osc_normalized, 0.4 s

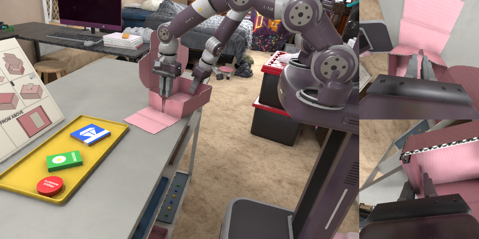R 493 -141 837, 30 -9 -95, 31 95 0, 25. L 559 89 894, -1 -3 -100, 98 -22 0, 14. Base. Camera 287 980 1283, 20 -86 -47, -96 -27 10

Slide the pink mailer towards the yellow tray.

[-0.014, 0.002, 0.028, 0.102, 0.330, -0.001, 1.00, -0.074, 0.102, 0.060, -0.149, 0.068, 0.342, 0.76, 0.000, 0.000, 0.000]
